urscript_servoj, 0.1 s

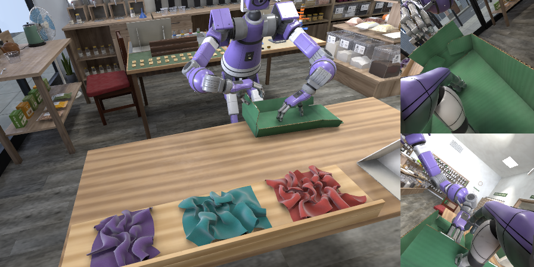R joints 79 41 -35 73 122 -79 -74, 552 -148 139, 2 57 -82, 4 82 57, 51, tips 15 13 124, 21 79 125, 4 79 125, -12 80 122. L joints 86 26 -57 74 87 -73 -56, 557 42 15, 1 -2 -100, 0 100 -2, 96, tips 15 12 123, 21 -106 124, 4 -106 125, -13 -107 122. Torso joints 380. Base. Camera 1518 -514 658, -82 9 -57, 16 98 -7
servoj([1.3806, 0.7229, -0.6189, 1.2742, 2.1357, -1.3840, -1.2853]) # right
rq_move(120) # right
set_thumb([0.015, 0.013, 0.124]) # right
set_index([0.021, 0.079, 0.125]) # right
set_middle([0.004, 0.079, 0.125]) # right
set_ring([-0.012, 0.080, 0.122]) # right
servoj([1.5078, 0.4467, -0.9862, 1.2892, 1.5125, -1.2759, -0.9800]) # left
rq_move(0) # left
set_thumb([0.015, 0.012, 0.123]) # left
set_index([0.021, -0.106, 0.124]) # left
set_middle([0.004, -0.106, 0.125]) # left
set_ring([-0.013, -0.107, 0.122]) # left
set_torso([0.380])
set_base([0.000, 0.000, 0.0000])

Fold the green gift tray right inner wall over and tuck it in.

servoj([1.3864, 0.6983, -0.6279, 1.2797, 2.1199, -1.3677, -1.2732]) # right
rq_move(125) # right
set_thumb([0.015, 0.015, 0.124]) # right
set_middle([0.004, 0.078, 0.125]) # right
servoj([1.5113, 0.4395, -1.0031, 1.2740, 1.4941, -1.2851, -0.9738]) # left
rq_move(19) # left
set_middle([0.005, -0.097, 0.128]) # left
set_base([0.000, 0.000, -0.0001])
